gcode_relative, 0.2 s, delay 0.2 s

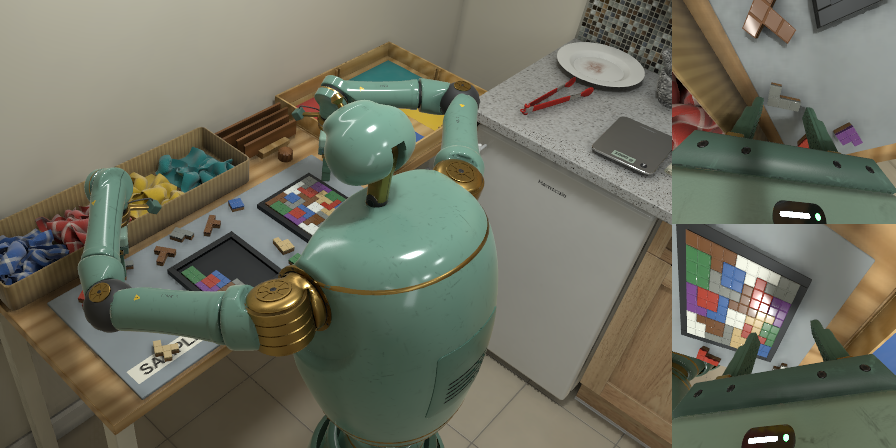R 499 -319 93, 0 0 -100, 61 -79 0, 72. L 604 224 46, 0 0 -100, -83 56 0, 56. Base. Camera -439 812 1215, 46 -59 -67, -73 -67 9

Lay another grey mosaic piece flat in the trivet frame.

T2 G91 G1 X0.3 Y0.0 Z-1.3
